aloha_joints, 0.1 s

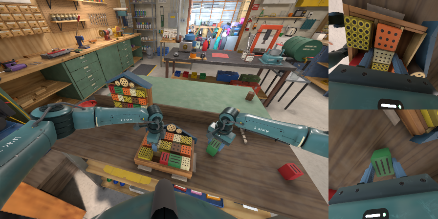R joints 65 51 -85 95 -107 77 -88, 459 -265 57, 0 0 -100, 72 69 0, 47. L joints 77 18 -100 86 -102 75 -34, 458 39 67, 0 -1 -100, 97 -25 0, 52. Torso joints 470. Base. Head 0 40. Camera 114 0 588, 77 0 -64, 0 -100 0
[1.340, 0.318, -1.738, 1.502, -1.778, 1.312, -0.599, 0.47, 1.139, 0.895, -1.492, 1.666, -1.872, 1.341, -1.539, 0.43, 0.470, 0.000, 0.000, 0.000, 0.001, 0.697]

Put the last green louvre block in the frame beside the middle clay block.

[1.360, 0.326, -1.727, 1.522, -1.764, 1.332, -0.593, 0.47, 1.160, 0.907, -1.481, 1.690, -1.857, 1.369, -1.534, 0.34, 0.470, 0.000, 0.000, 0.000, 0.001, 0.696]
